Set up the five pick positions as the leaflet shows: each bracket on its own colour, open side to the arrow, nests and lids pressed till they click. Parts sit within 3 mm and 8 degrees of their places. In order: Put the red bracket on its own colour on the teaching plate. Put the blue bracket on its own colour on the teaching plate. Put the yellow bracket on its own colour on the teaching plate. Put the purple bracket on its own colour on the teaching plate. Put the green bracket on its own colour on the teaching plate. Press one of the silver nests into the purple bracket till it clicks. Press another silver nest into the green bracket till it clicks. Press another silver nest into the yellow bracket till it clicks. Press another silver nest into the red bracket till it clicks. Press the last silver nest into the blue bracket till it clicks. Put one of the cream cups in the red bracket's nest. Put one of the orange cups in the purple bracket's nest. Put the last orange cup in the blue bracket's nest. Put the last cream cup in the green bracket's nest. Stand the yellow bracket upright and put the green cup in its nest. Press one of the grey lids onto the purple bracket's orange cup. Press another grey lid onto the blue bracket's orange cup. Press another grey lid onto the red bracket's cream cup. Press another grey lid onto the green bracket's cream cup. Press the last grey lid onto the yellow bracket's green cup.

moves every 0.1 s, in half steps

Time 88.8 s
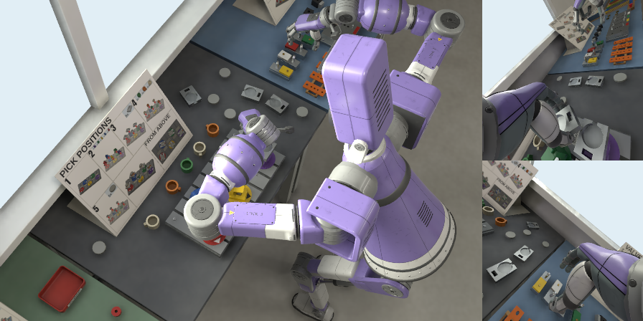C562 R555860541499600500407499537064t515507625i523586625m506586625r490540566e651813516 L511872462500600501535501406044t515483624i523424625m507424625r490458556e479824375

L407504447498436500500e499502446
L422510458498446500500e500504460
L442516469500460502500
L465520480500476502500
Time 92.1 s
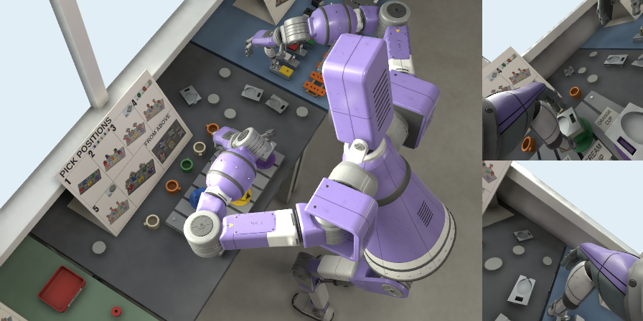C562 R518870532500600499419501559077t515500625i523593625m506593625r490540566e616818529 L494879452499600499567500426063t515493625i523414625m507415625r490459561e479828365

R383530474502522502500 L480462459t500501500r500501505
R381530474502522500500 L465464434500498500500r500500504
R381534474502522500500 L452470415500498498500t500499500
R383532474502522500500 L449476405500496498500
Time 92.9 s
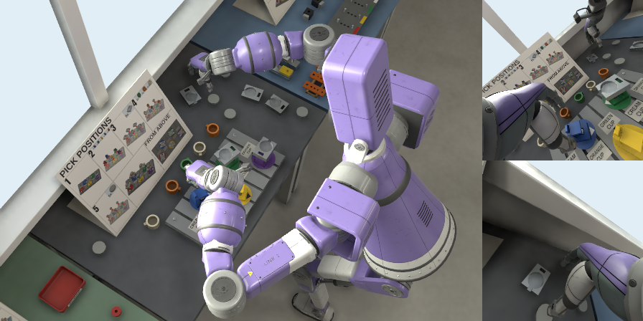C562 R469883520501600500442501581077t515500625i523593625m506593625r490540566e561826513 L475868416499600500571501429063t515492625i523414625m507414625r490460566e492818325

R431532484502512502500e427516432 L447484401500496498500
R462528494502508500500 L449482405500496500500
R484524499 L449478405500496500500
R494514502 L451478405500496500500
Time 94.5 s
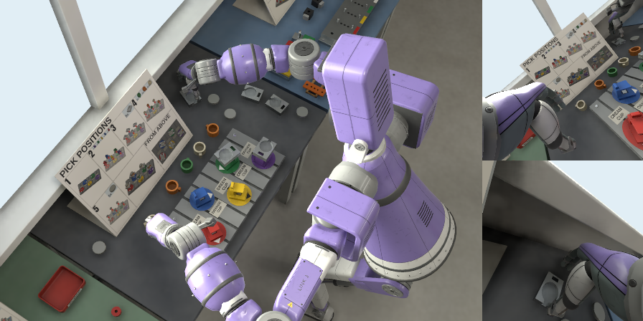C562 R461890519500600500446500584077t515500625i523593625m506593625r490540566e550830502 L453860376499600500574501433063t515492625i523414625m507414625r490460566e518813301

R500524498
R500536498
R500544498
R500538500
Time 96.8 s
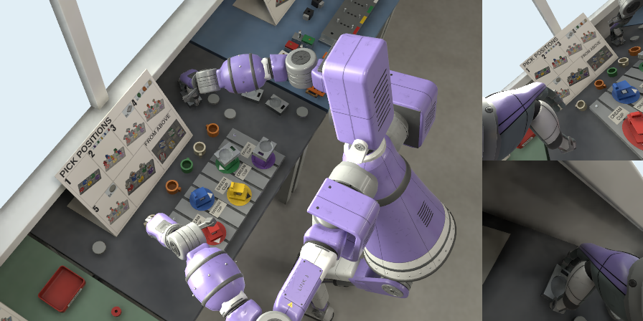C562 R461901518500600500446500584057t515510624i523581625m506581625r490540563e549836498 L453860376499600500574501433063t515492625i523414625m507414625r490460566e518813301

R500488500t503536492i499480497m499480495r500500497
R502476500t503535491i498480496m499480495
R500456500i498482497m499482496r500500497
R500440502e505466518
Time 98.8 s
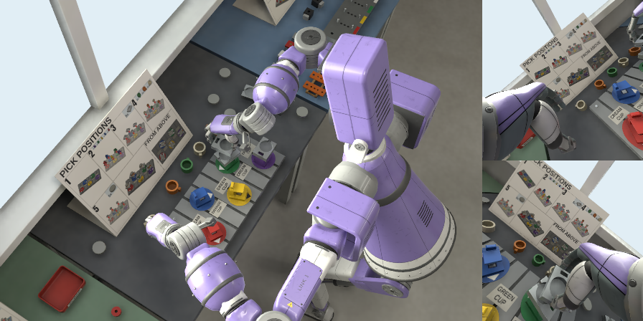C562 R489872455500600500410500544052t514511625i523578625m506578625r490542556e553823506 L453860376499600500574501433063t515492625i523414625m507414625r490460566e518813301

R546506388498474498500e460510454
R544504392498474498500e460508452
R539510410500478498500e466510454
R532514432500484500500e476512463
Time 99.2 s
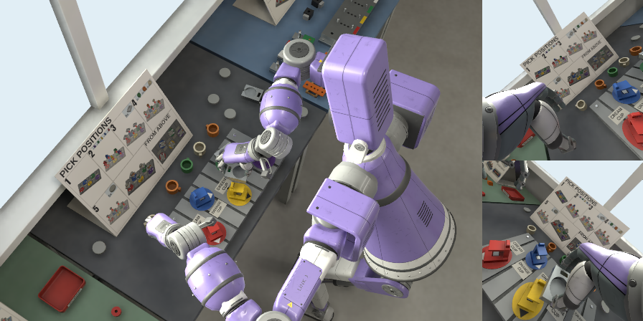C562 R500873429500600500403500525052t514511625i523578625m506578625r490542556e545825496 L453860376499600500575501433063t515492625i523414625m507414625r490460566e518813301

R518518461500490500500
R507518482
R502514494498498500500
R500508500
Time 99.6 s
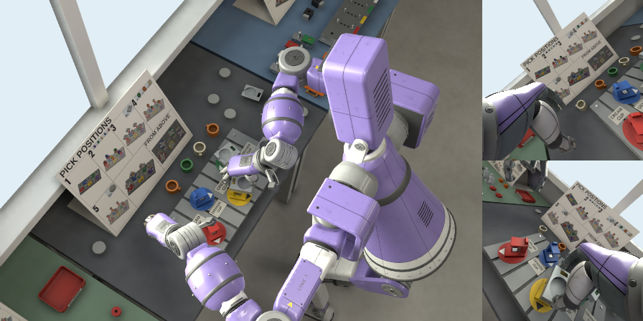C562 R502877424500600500402500521052t514511625i523578625m506578625r490542556e543828493 L453860376499600500575501433063t515492625i523414625m507414625r490460566e518812301

R500502502
R500500500
hold
hold
R498502502500502498500
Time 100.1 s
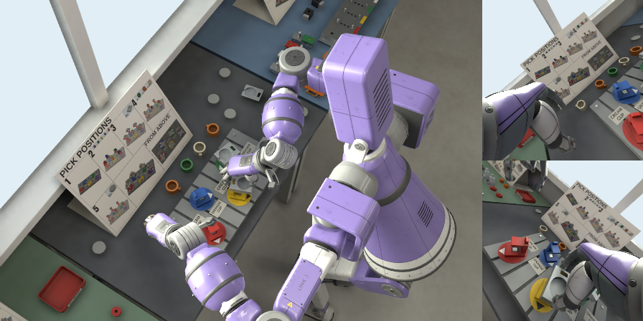C562 R502877424500600500402500521052t514511625i523578625m506578625r490542556e543828493 L453860376499600500575501433063t515492625i523414625m507414625r490460566e518812301

R496504504498504498500
R494506504496506498500
R496508504
R500510500
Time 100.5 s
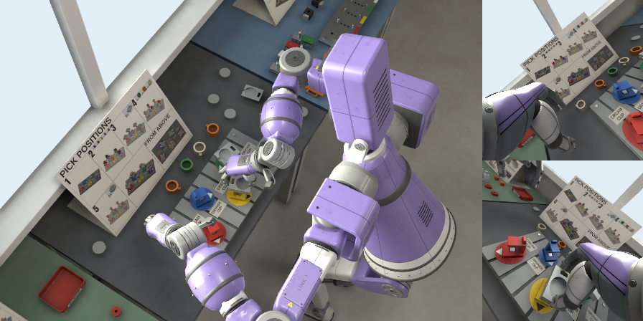C562 R501879425501600498403502524052t514511625i523578625m506578625r490542556e543829493 L453860376499600500575501433063t515492625i523414625m507414625r490460566e518812301

R502510498
R500510498
R500510500
R502512502
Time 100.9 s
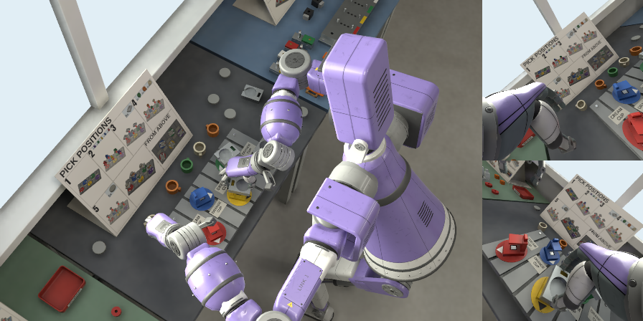C562 R501881424501600498403502523052t514511625i523578625m506578625r490542556e544831493 L453860376499600500575501433063t515492625i523414625m507414625r490460566e518812301

R500508502
R500508500
R502510500
R502512500
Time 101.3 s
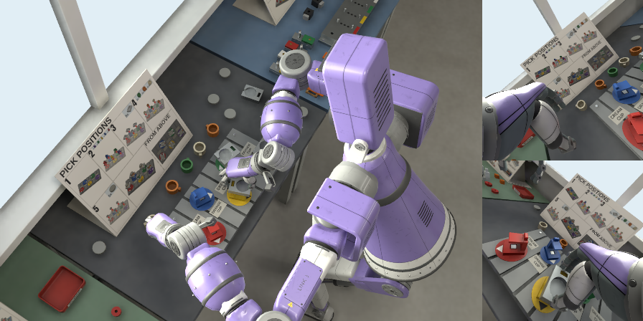C562 R501882424501600498403501523052t514511624i523578625m506578625r490542556e544832493 L453860376499600500575501433063t515492625i523414625m507414625r490460566e518812301

Rt505536492m499482495r500501500 L500500500
hold
hold
R502506502t502519498i499491499m500491498
R502500502t499500500i500500501m501500500r500499500
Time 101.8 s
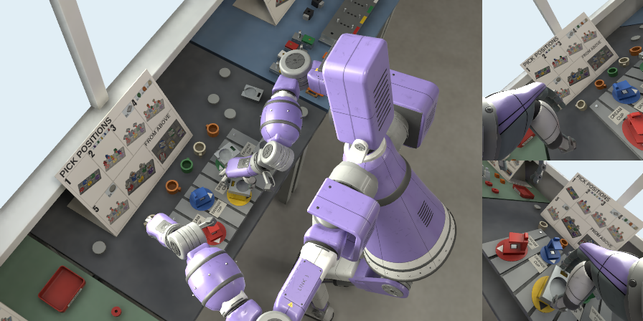C562 R501882424502600498403502523052t515511625i523578626m506578625r490543556e544832493 L453860376500600500575501433063t515492625i523414625m507414625r490460566e518812301

R502498500t500499500i500501500m500501500
R502496500t500498500i500502500m500502500
Rt500497500m499502500
R500492500t500496500i500502500m500502500
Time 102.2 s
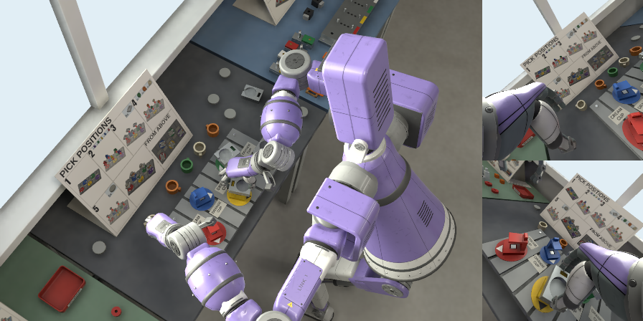C562 R502882424501600498403502524055t515510625i524580626m506581625r490542556e544832493 L453860376499600500575501433063t515492625i523414625m507414625r490460566e518812301

R500482502t500491499i500508500m500507500r500499504e496484502
R502472506500502500500t500486499i500513500m500512500r500499505e498478506
R505466524500514500500t500479498i500516500m500516500r500499505e503480512
R507468548500526500500t500482498r500499506e513484523
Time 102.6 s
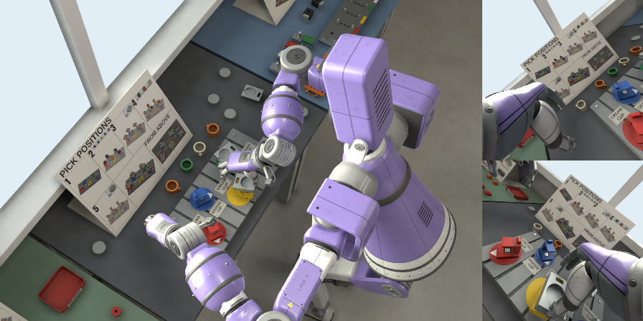C562 R502876428501600498405501530086t515494624i524596626m506595626r490541561e544828494 L453860376499600500575501433063t515492625i523414625m507414625r490460566e518813301

R512478581500540500500t500488498r500499505e526494535
R513488599500550498500e532482544
R512496607502556498500t500501501r500500502e530452546
R512496611502558498500t500503501e532432546
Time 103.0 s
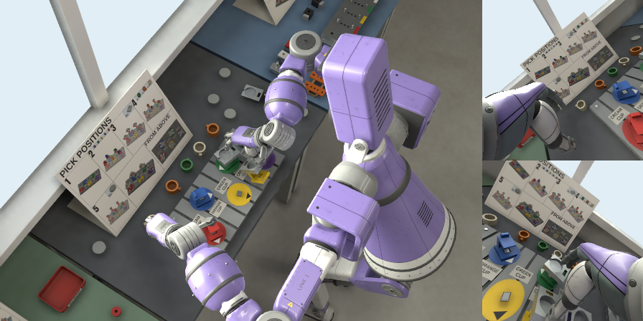C562 R505874449500600498422501563096t515487623i524599626m506599625r490540566e550823504 L453860376500600500575501433063t515492625i523414625m507414625r490460566e518813301

R516496609502556500500t500504502e534430540
R518496607502556500500t500505501e538442538
R522496613502558498500t496506501e540448532
R522498613502556496500t492512502e544468534
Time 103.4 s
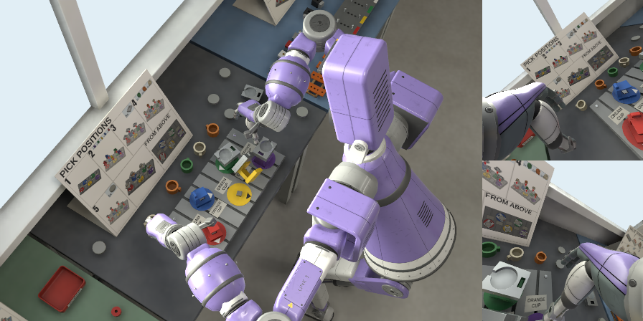C562 R509873473499600499455501589092t516492624i524599626m506599625r490540566e559810512 L453860376499600500575501433063t515492625i523414625m507414625r490460566e518813301

R518496611502556498500t497506501e543474528
R516494609502556498500e541474524 Le498504500
R514494609502556500500t500500501e541480524
R518502611502556498500t501500500e539504524
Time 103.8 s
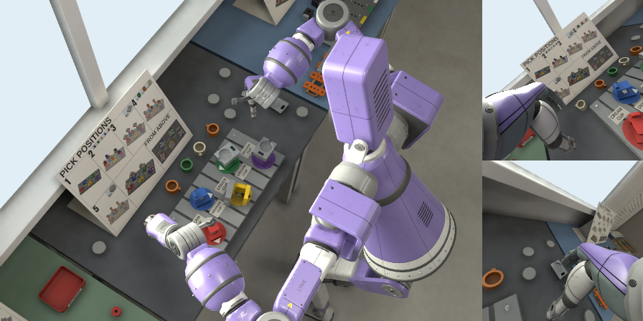C562 R513872496500600499496501600089t514495625i524599626m506599625r490540566e568806518 L453860376499600500575501433063t515492625i523414625m507414625r490460566e518813301

R516500613502556498500e535504520
R516510609500556498500
R513532593502546500500
R512558571502534500500
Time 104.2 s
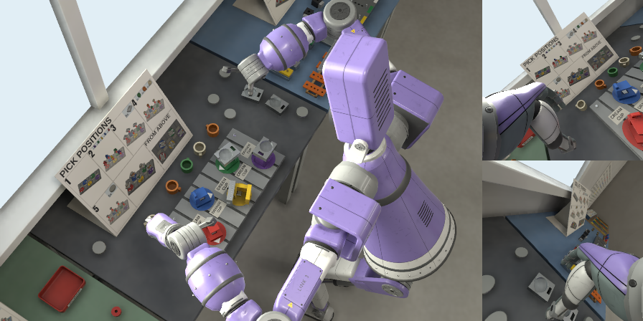C562 R516877518501600499532500595088t515495624i524599626m506599625r490540566e574809522 L453860376499600500575501433063t515492625i523414625m507414625r490460566e518813301

R506564536502518500500
R501558512
R500544500e490518495
R500528498
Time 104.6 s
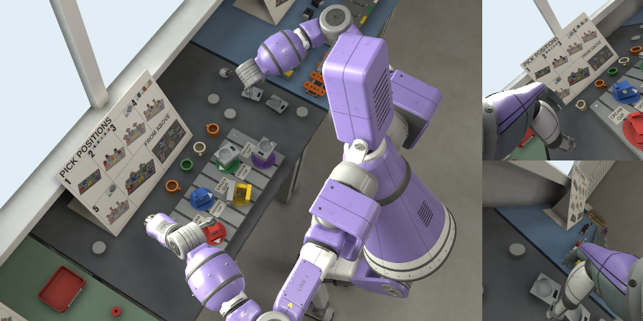C562 R517888521501600500537500593088t515495624i524599626m506599625r490540566e573815521 L453860376499600500575501433063t515492625i523414625m507414625r490460566e518813301

R500516498
R500508498
hold
R500502500
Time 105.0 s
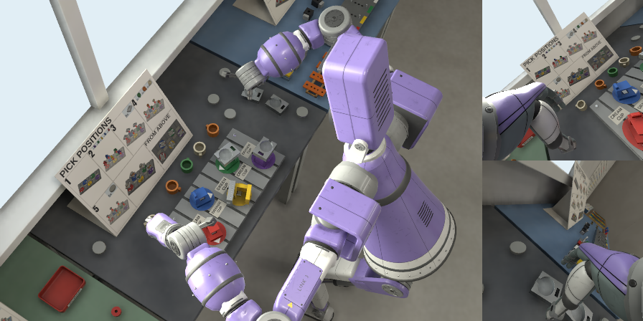C562 R517890521500600500537500593088t515495624i524599626m506599625r490540566e573816521 L453860376499600500575501433063t515492625i523414625m507414625r490460566e518813301

hold
R500500500
R500500500t500503500i500499500m500498500
R498510498t500509500i500493500m500492500
R500522498t500512500i500490500m500488500
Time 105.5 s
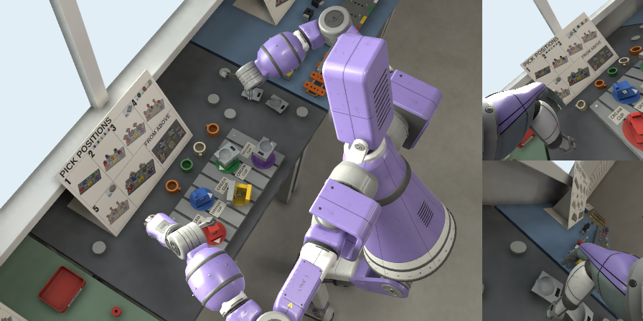C562 R517890521500600500537500593086t515497624i524598626m506598625r490540566e573816521 L453860376499600500575501433063t515492625i523414625m507414625r490460566e518813301

R500534498500502500500t500506500i500490500m500489500
R500538500t500505500i500498500m500495500
R500534498i500497500m500498500
R500526498i500501500m500499500
